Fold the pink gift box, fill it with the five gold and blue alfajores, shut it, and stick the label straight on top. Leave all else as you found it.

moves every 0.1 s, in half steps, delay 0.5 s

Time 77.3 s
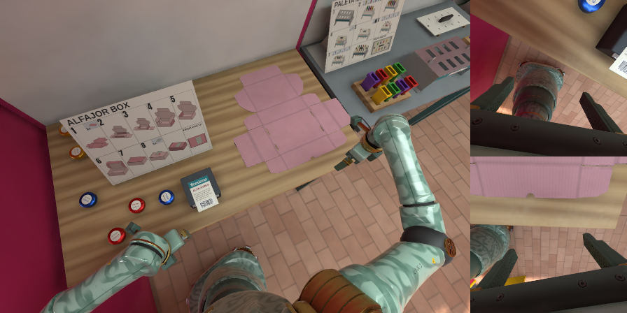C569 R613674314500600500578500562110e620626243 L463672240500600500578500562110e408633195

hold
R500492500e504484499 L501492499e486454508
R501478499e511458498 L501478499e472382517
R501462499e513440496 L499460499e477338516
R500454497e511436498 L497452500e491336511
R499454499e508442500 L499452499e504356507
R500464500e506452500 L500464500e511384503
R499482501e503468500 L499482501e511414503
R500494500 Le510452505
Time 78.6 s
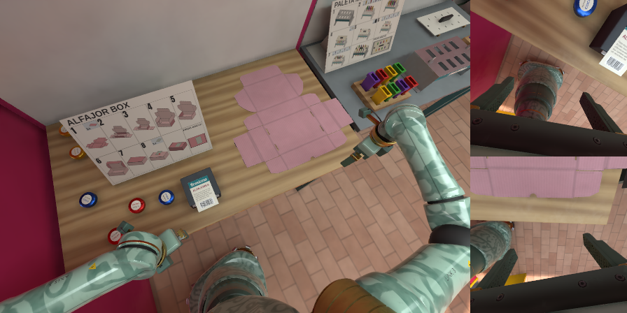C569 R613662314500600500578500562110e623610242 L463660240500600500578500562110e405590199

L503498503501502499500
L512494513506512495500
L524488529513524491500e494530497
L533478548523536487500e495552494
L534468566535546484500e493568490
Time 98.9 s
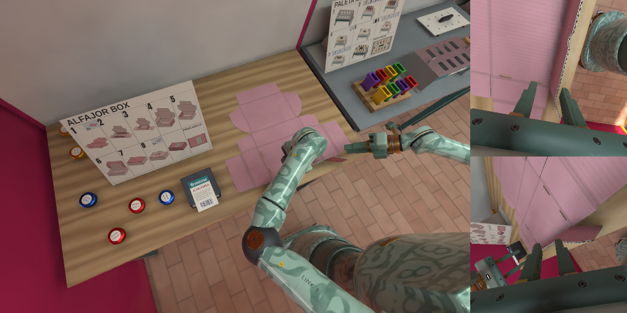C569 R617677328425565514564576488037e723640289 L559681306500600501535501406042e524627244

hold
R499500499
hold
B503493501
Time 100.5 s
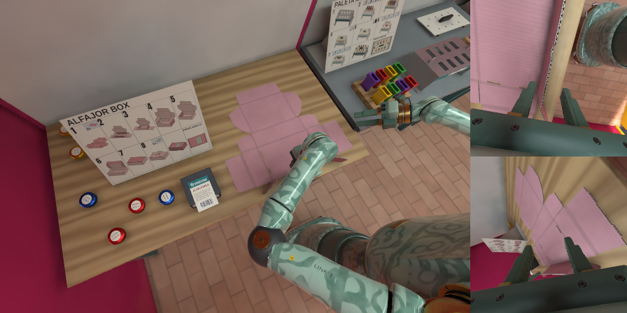C569 R628673355421559517558581488052e733637307 L567683304500600500536500407042e528628243

R491500508501502501510 L523534522500496500503
R490502512 L519546518
R491500511500502503506 L505546509500500500493
R491498508 L497538506
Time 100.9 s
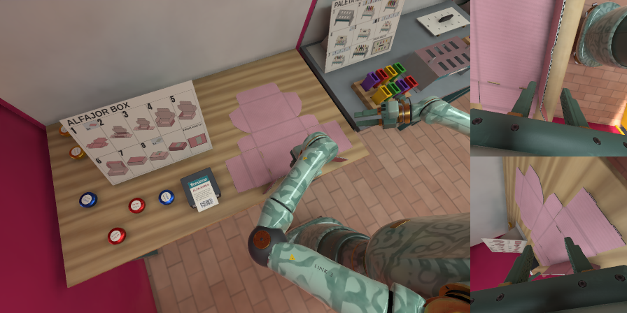C569 R629673355421559517558581488052e733637307 L567683304500600500536500407042e528628243

R490498509501502501505 L497526508500500500485
R490500509501502501500 L498514507
R490500509500502503505 L500504503501500499460
R490500509 L500500497501500499460
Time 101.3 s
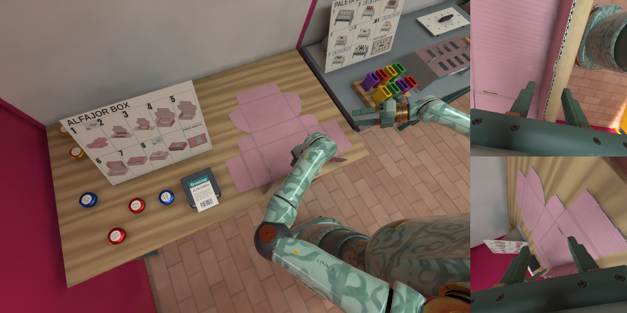C569 R627673357421558518557581487069e732637307 L570690308500600499538499407045e532631246

R491498508501504501505 L503498494500500500476
R491500508 L520498484
R491500511500502503506 L541498470500498500500
R491500511 L553502460
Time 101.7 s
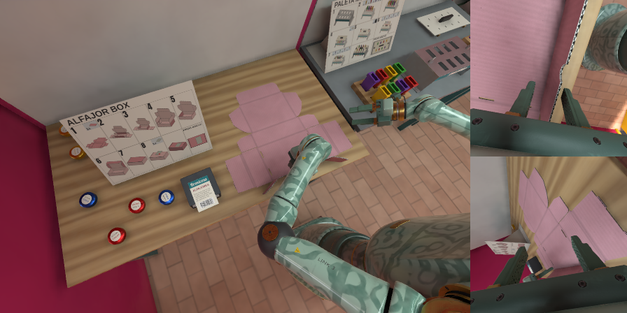C569 R625673359420557519556582487079e729638308 L570695309500600499537499407040e535634246

R491498508501502501505 L554502458
R490500507 L554502458500500500500
R488500508501502501505 L554502458
R490500509500502503500 L554502458
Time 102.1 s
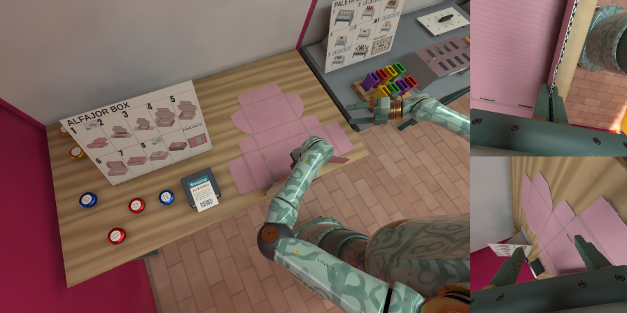C569 R622673361420556521554583486090e727639308 L573695307501600500538499407003e534634245

R493500510500504503506 L551502461
R493498510 L534506474
R491498508500502500505 L512512489499500499500
R490500509501502501500 L502516496
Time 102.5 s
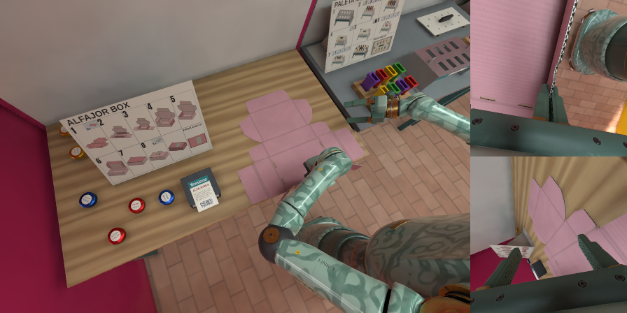C569 R620673363419555522553583486100e724640309 L584695298500600501539501408003e535636244

R490500509 L499516499
R494498505 L499510499
hold
hold
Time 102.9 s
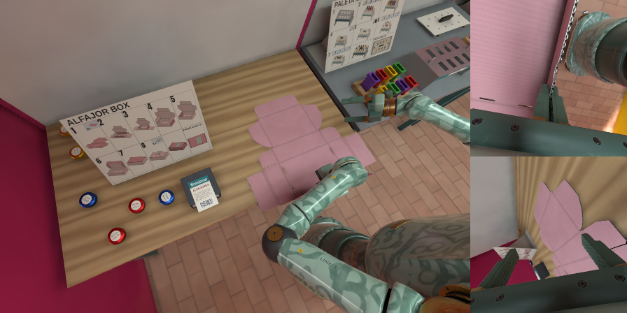C569 R618673365419554523552584485110e722640309 L592696292500600501539501408003e538639244

R492530524502506509500
R483560546505512517500
R477574546506512519500
R476570539505508514500
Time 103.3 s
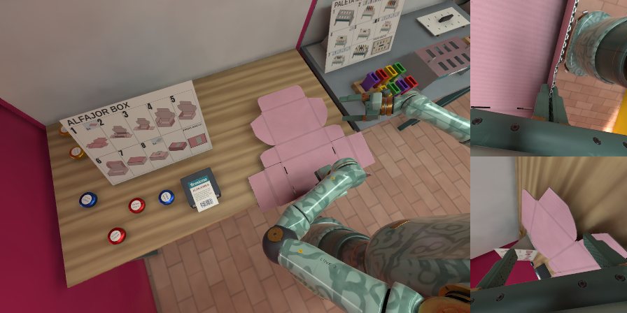C569 R617673367419553524551585485110e720641310 L592698292500600500539500408003e538640243

R462550527505504509500
R448524518
R441508513501500501500
R441502513
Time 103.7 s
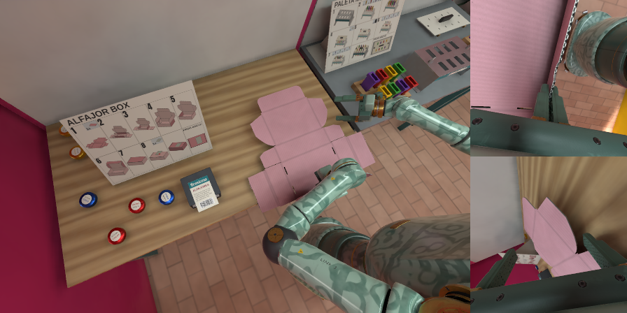C569 R614681373416546529543589485110e715644309 L593698291500600500539500408003e538640243

R441502513501498501500 L499500499
R446502512 L497496500
R464502506500500500500 L497492500
L499492501500500500532
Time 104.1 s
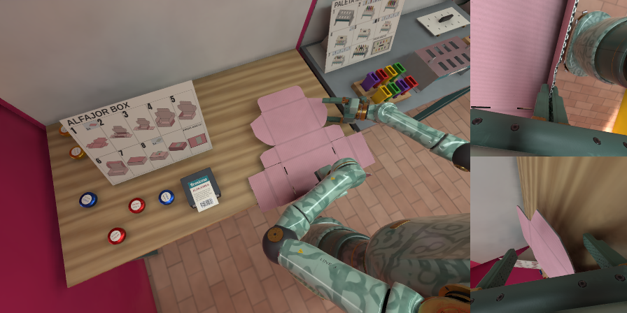C569 R605690378414540532538592486110e699648307 L593698291500600500539500408003e538640243

L500492500
hold
hold
L500494500
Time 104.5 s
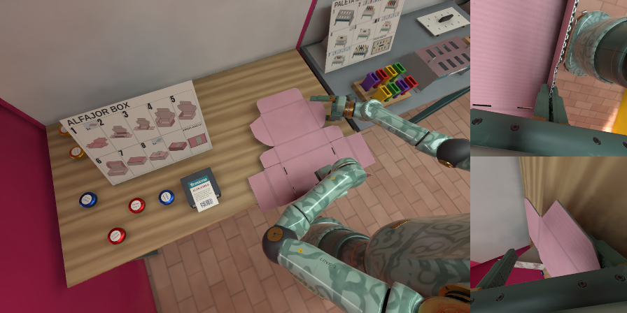C569 R593691381413539531537592487110e684645309 L592697291500600500540500408003e538639243

L503458500
L503422503501496499505e485468522
L498428515504484496500e487470518
L493456531505472493506e490482509
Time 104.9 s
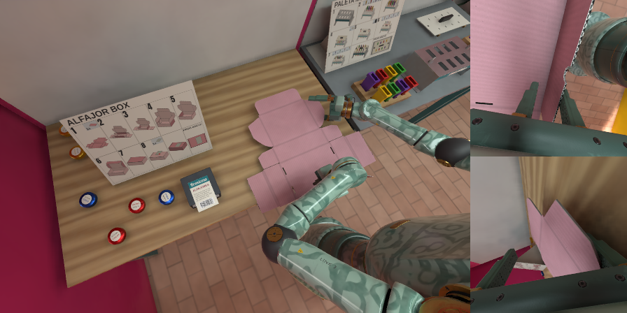C569 R593691381413539531537592487110e682644309 L592696291500600500539500408035e538639243

L490478536506466492500
L490490536507466490505
L490496536507466490500
L490498539507466490507
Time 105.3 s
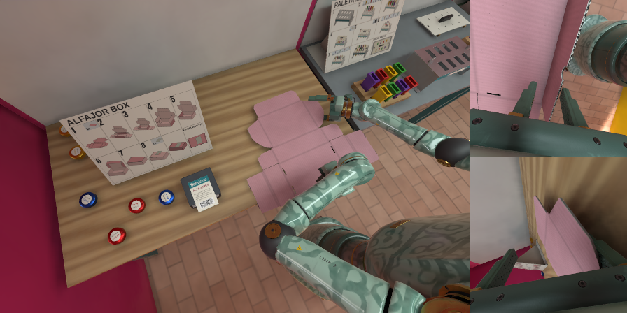C569 R593691381413539531537592487110e682644309 L593686292501600501542500409040e536635246

L493500539509466492500
L491506538509466492524
L493528531509470492500
L495554521507476493514
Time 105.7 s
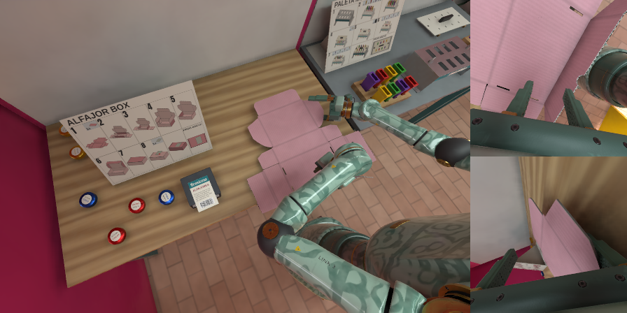C569 R593691381413539531537592487110e682644309 L590681300507600507563501422051e534633247

L501572504
L506576492
L508568485
L506556486
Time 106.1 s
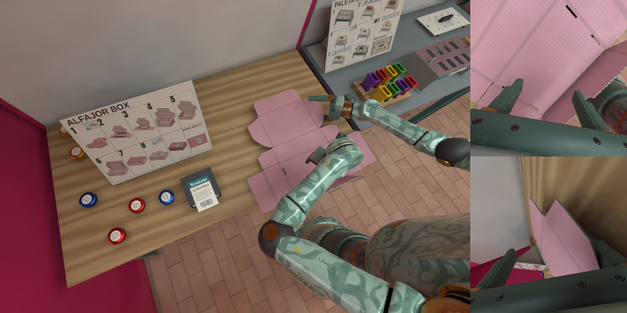C569 R593691381413539531537592487110e682644309 L588683308510598514580500440082e535634246

L503540492
L502528496
L502518496
hold
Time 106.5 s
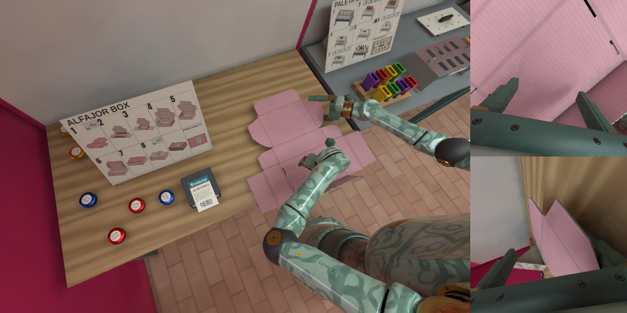C569 R593691381413539531537592487110e682644309 L589698309511598517585499447096e539641242

hold
L502508496
R500496500e510508505 Le503512497
Re520518506 L502506496e499518499
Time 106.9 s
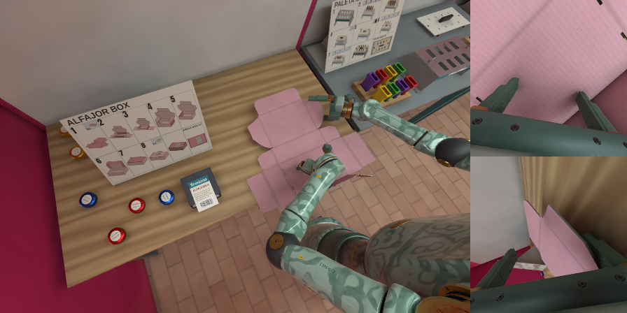C569 R593691381413539531537592487110e682644309 L589705308511598518585501447096e541644240

Re525528509 Le493522504
Re526528511 L503508497e491522505
R500500500e522524512 Le493520504
Re512514508 L503510497
hold
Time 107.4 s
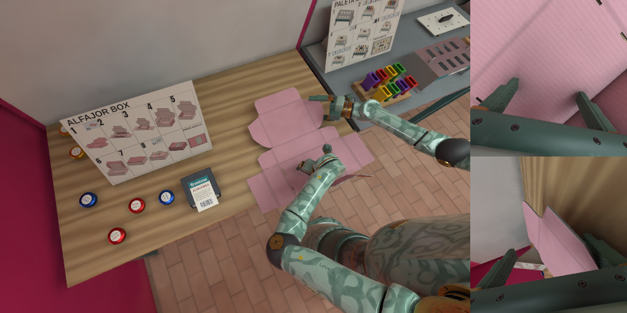C569 R593690381413539531537592487110e682644309 L589705308510598518585501447096e541645239

hold
hold
hold
R500490489512494508500 L503512497
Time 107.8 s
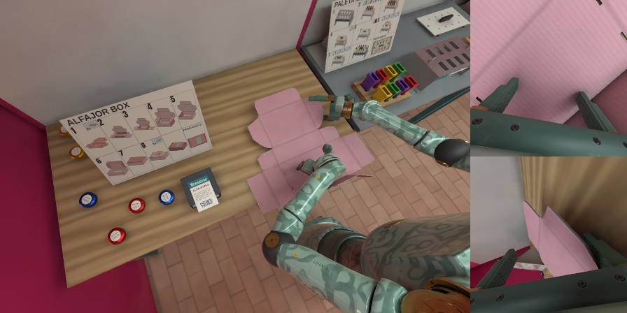C569 R593691381413539531537592487110e687650311 L589705308510598518585501447096e539649241

R501478477525490515500 L503514497
R501476472529488517500 L503516497
R503474470529486517496
R505476470526482517500
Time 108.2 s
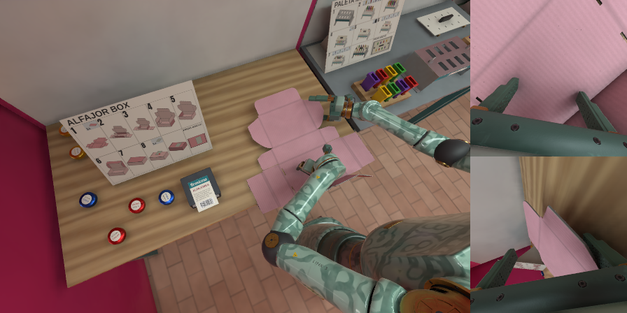C569 R593691381413539531537592487110e688651311 L589705308510598518585501447096e539649241

R508480468525478515493
R510482466525476512500
R513484467524476511495
R514488465524476511500
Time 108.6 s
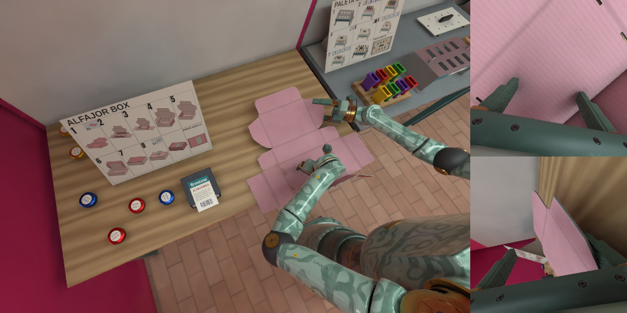C569 R594686376408525530528596506110e689655306 L589705308510598518585501447096e539649241

R513492467525476509495
R511494465524474508500
R513494467522474507494
R515498467524474505500
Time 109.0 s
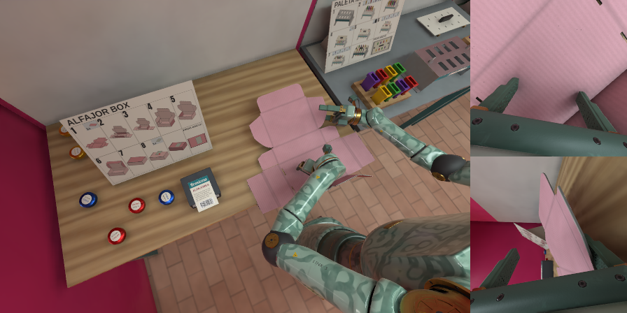C569 R596682369402510518515595529098e689659301 L589705308510598518585501447096e539649241

R515500467525472504494
R517502468525474504500
R515504469527474502494 L501516499499498499500
R515508469527474502500
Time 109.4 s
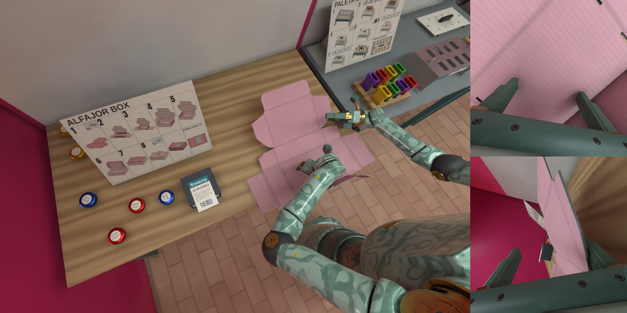C569 R599680362400501500501588548088e689659301 L589705308510598518585501447096e539649241

R515506472527476502492
R515508472527476502500
R517508474528478501493
R514510474531480501500
